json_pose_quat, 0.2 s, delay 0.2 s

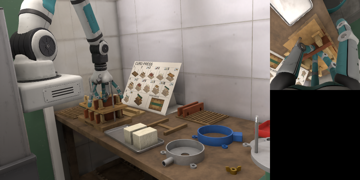R 414 162 138, 2 9 -100, 9 99 9, 8, tips 0 -13 146, 90 -29 145, 6 9 146, -7 10 145, -89 -29 145. Base. Camera -241 -822 423, 65 73 -21, 73 -67 -9
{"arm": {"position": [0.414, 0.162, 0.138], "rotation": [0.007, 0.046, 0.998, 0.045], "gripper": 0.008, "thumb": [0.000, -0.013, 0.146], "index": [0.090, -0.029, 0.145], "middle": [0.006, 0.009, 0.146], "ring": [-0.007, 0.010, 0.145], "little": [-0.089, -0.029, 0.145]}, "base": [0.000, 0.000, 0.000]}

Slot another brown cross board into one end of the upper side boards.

{"arm": {"position": [0.415, 0.163, 0.141], "gripper": 0.010, "thumb": [0.000, -0.014, 0.146], "middle": [0.007, 0.011, 0.146], "ring": [-0.007, 0.011, 0.145], "little": [-0.090, -0.029, 0.145]}}
